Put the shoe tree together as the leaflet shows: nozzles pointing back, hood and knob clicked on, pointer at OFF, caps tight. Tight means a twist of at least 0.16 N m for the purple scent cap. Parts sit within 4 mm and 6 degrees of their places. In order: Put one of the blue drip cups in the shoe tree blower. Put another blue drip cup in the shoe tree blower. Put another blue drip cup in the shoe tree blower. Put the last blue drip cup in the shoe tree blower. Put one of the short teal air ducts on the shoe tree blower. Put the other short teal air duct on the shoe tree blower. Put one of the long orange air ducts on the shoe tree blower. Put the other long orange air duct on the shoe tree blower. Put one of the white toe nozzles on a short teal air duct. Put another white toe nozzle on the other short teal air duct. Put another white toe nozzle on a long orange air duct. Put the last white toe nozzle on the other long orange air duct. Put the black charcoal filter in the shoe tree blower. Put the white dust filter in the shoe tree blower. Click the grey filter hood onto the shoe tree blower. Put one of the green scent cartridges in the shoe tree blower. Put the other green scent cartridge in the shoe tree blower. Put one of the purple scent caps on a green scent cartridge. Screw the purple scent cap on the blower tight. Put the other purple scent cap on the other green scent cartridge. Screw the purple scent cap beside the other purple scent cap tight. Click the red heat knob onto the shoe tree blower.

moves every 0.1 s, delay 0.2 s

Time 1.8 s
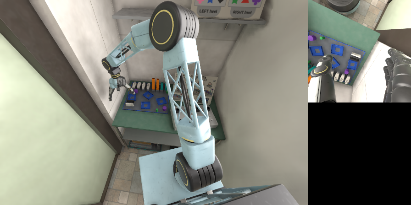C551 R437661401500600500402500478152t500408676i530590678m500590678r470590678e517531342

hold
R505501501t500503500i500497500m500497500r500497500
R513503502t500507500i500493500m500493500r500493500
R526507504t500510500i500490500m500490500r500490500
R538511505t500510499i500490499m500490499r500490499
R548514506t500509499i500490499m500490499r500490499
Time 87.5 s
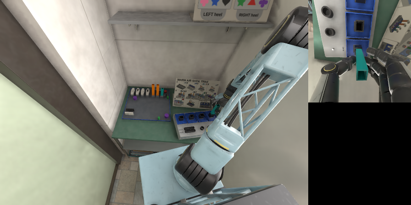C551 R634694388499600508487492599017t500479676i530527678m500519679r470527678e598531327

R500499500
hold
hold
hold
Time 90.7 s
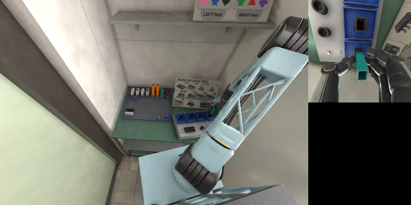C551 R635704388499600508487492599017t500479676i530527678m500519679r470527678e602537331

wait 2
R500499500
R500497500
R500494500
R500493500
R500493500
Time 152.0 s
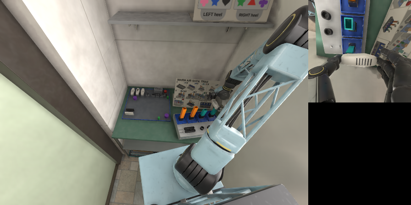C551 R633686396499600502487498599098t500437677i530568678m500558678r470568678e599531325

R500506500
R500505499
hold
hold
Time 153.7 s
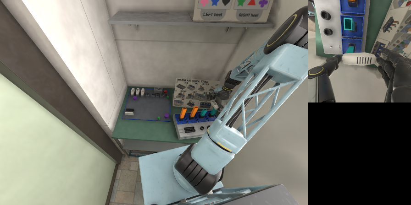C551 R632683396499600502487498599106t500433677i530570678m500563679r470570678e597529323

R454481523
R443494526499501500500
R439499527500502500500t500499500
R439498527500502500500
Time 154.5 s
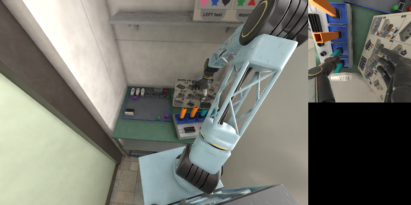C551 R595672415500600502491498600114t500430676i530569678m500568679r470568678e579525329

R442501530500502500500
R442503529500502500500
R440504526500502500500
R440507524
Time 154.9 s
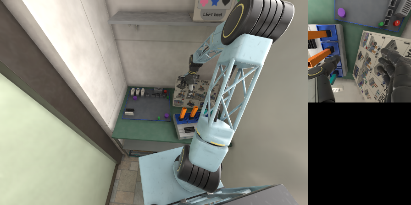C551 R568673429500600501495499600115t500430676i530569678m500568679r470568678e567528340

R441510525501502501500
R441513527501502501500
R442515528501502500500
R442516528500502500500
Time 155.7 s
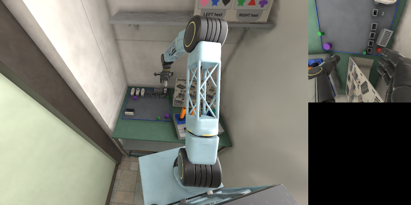C551 R524683449500600500500500600115t500430676i530569678m500568679r470568678e547541358

R440526529501502501500
R440525528501502501500
R441522527501502500500
R443522527501502500500
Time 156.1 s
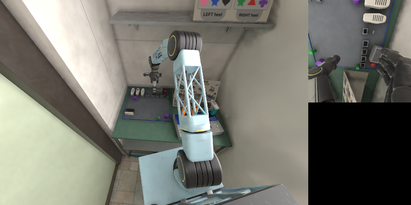C551 R500693461500600500503500600115t500430676i530569678m500568679r470568678e534555369

R446524526
R454531523
R464538517501501500500
R478541511
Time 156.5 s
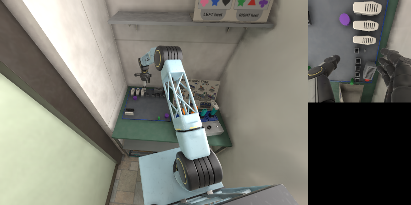C551 R475704472500600500506500600115t500430676i530569678m500568679r470568678e516578379

R490535506
R499523503
R501510500
R500502500
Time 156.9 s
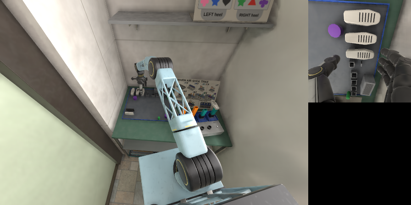C551 R469717475500600500507500600115t500430676i530569678m500568679r470568678e511591383

hold
hold
hold
R501505500501499500500
R501510501
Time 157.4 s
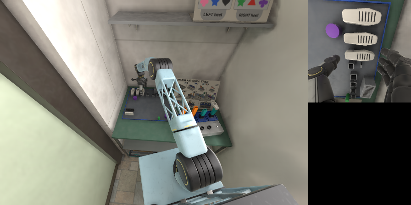C551 R469719475500600501507499600115t500430676i530569678m500568679r470568678e510592383

R501514500
R500514500
R501514500
R501513500
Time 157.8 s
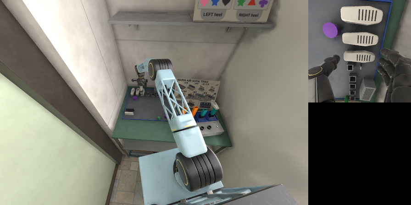C551 R469722476500600502506498600115t500430676i530569678m500568679r470568678e510594384

R501508501
hold
hold
hold
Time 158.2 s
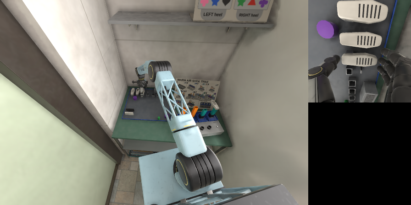C551 R470727476500600502506498600115t500430676i530569678m500568679r470568678e510597384

Rt500507500m500491500
hold
Rm500492500
Rm500495500
Rt500504499m500495499
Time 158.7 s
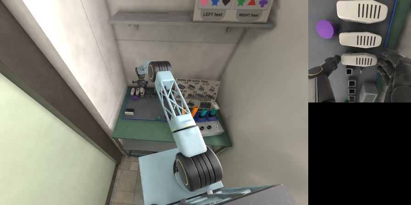C551 R470727476500600502506498600104t500434676i530569678m500562679r470568678e510597385

Rt500506499m500493499
Rt500507499m500492499
Rt500509499m500490500
Rt500510499m500488500
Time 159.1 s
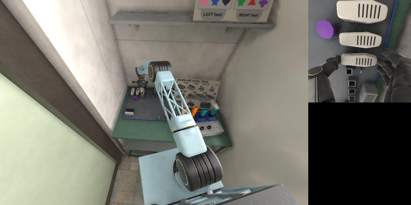C551 R470727476500600502506498600099t500437675i530569678m500559678r470568678e510597384

Rt500512500m500487500
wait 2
R500489500
R500477499
R507462496
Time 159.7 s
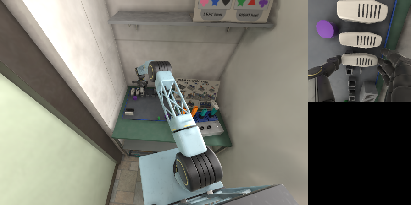C551 R470727476500600502506498600098t500439675i530569678m500560678r470568678e510596384

R517457490500499500500e518458490
R534461482
R548470474500499500500
R556477468499498500500
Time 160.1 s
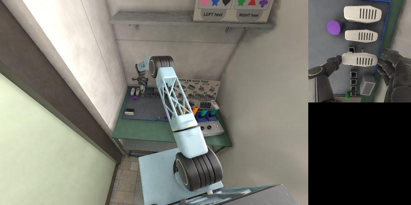C551 R474712473500600503505497600098t500439675i530569678m500560678r470568678e516580380

R556479467
R556481466499498500500
R556483465499498500500
R555483466499497500500
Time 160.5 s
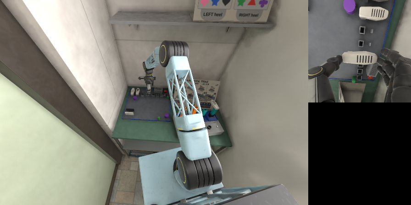C551 R495703461500600503503497600097t500439675i530569678m500560678r470568678e530560372

R554481468
R555479469499498500500
R556477468499498500500
R557478469499498500500
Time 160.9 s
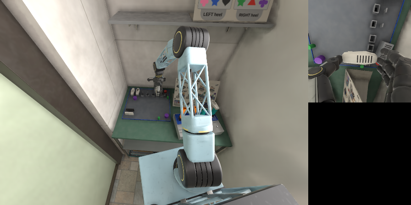C551 R517696447499600503499497600097t500439675i530569678m500560678r470568678e543546362

R556479470499498500500
R556480470499498500500
R556479468499497500500
R556478466e531478468
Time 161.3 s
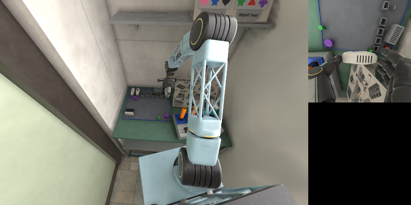C551 R537688436499600503497497600097t500439675i530569678m500560678r470568678e553537353

R556478466499498499500
R557480468499498499500
R555481470499498500500
R555480471499498500500
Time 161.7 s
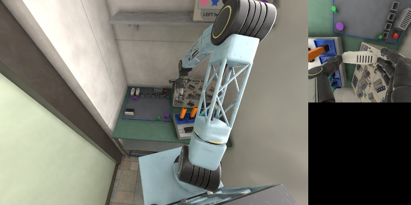C551 R562678421499600503493497600097t500439675i530569678m500560678r470568678e567526336

R556478470499498500500
R554479469499498500500
R554481469499498500500
R554490469499498500500
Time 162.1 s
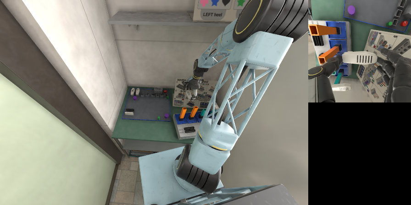C551 R585670409499600503490497599097t500439675i530569678m500560678r470568678e574520323

R553500470
R540519477
R523534485
R508537492
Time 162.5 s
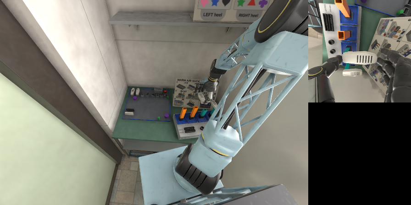C551 R606667397498600503487497599097t500439675i530569678m500560678r470568678e581519316

R502528496
R500514498
hold
hold
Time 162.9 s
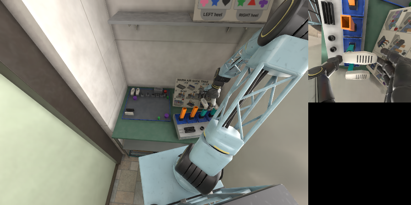C551 R610680393498600502487498599097t500439675i530569678m500560678r470568678e586523322

hold
hold
hold
R502500499500500502500
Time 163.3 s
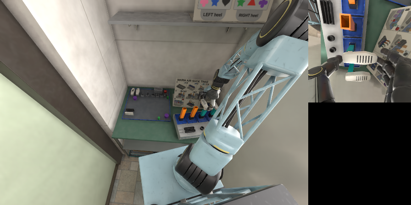C551 R610681393499600502487498599097t500439675i530569678m500560678r470568678e586523322

R504500498500501505500
R505501498500501505500
R503503500
R500505500
R499506500
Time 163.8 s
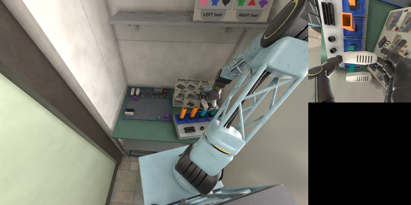C551 R611681393494600502488497599097t500439675i530569678m500560678r470568678e589524321

R501506499
R501506500
R500506500
R499506500e505504502
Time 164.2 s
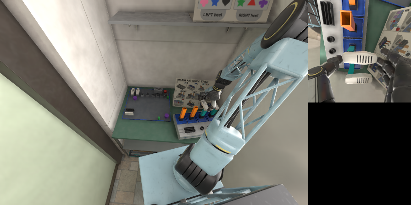C551 R611683393493600502488497599097t500439675i530569678m500560678r470568678e591525322

R500506500
R500506499
R500506500
R499504500
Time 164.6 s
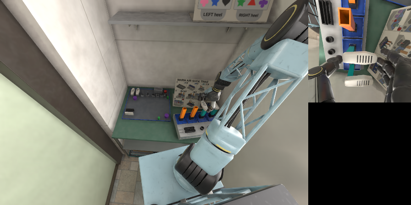C551 R611686393493600502488497599097t500439675i530569678m500560678r470568678e592526323

R500500500
hold
hold
hold
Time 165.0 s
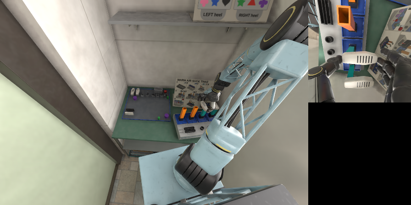C551 R611686393494600502488497599097t500440675i530569678m500560678r470568678e592527323

hold
hold
Rt500498501m500497500
R499499501t500499500m500499500
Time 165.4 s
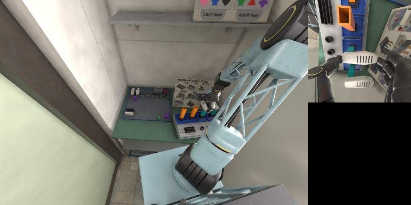C551 R611686393494600502488497599097t500440675i530569678m500560678r470568678e592527323

Rt500501500m500501500
Rt500501500i500501500r500501500
Ri500502500m500501500r500502500
Rt500499500m500501500
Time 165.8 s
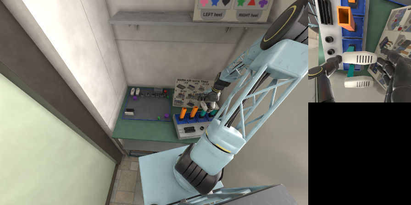C551 R611686393494600502488497599101t500438675i530569678m500562678r470568678e592526323

Rt500497500i500504500m500503500r500504500
R500498500i500502500r500502500
R501489500i500501500r500501500
R500477501t500496500i500499500m500504500r500498500
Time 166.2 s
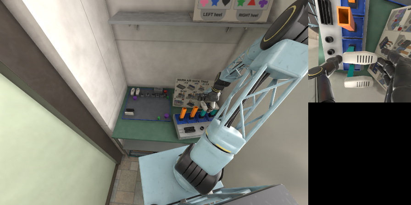C551 R611686393494600502488497599104t500437675i530571678m500564678r470571678e592526323

R493462505t500495501i500498500
R484455510i500497500r500497500
R467464519i500497500
R453480525499501501500t500498500
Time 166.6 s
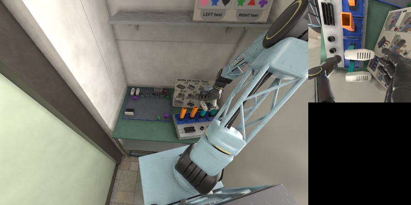C551 R610678394494600502488497599111t500433675i530571678m500567678r470570678e589523319

R441494530499502502500t500499500
R437499530499502502500
R436500527500501502500
R437499526500501502500
